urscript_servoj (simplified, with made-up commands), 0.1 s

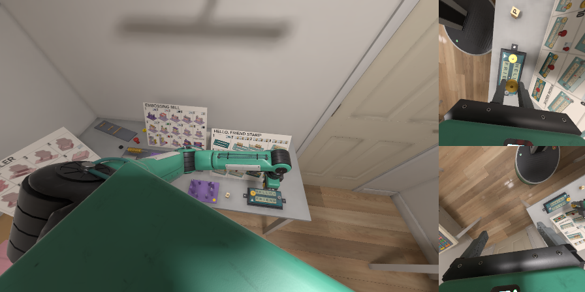R joints 47 77 -24 127 -83 114 -134, 406 -412 494, 0 0 -100, 0 100 0, 110. L joints 42 13 -68 97 45 -101 1, 478 -21 163, -1 0 -100, 93 36 -1, 26. Torso joints 843. Base. Head 29 52. Camera 121 34 827, 54 30 -78, 48 -88 0
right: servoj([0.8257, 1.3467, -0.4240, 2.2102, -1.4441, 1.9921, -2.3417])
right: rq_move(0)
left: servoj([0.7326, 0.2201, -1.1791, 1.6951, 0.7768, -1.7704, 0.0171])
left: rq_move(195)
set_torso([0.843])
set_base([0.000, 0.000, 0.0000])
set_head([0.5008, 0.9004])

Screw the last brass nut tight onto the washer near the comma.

right: servoj([0.8255, 1.3473, -0.4235, 2.2108, -1.4428, 1.9913, -2.3410])
left: servoj([0.7564, 0.1085, -1.1979, 1.5487, 0.7503, -1.7304, 0.0027])
left: rq_move(254)
set_base([0.000, 0.000, 0.0001])
